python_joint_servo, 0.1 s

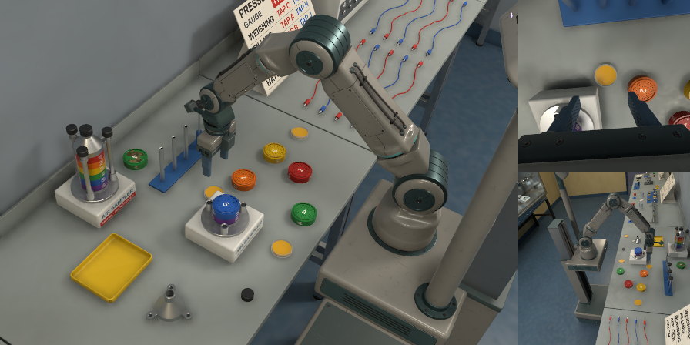R joints -17 39 -17 105 17 39 -10, 561 43 130, -1 0 -100, 0 -100 0, 70. Torso joints 584. Base. Camera -51 996 1249, 32 -63 -71, -85 -52 8
arm.servo_j([-0.305, 0.684, -0.292, 1.834, 0.302, 0.674, -0.166])
arm.gripper.move(0.070)
torso.move(0.584)
base.move(0.000, 0.000, 0.000)

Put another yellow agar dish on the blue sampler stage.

arm.servo_j([-0.274, 0.749, -0.268, 1.818, 0.319, 0.619, -0.190])
